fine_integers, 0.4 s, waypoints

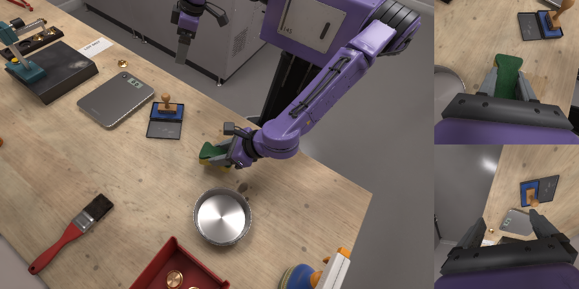R 496 -246 194, 14 -20 -97, 83 56 0, 94. L 664 19 67, 19 -63 -76, -96 -29 0, 40. Camera 959 185 647, -47 -27 -84, -59 81 7
49611,-24582,19446,13643,25826,-1703,9400,66376,1851,6718,20963,-15533,7801,4044

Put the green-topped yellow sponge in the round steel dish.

49542,-24591,19413,13502,25856,-1707,9400,70418,4770,9718,23483,-12653,8864,3844
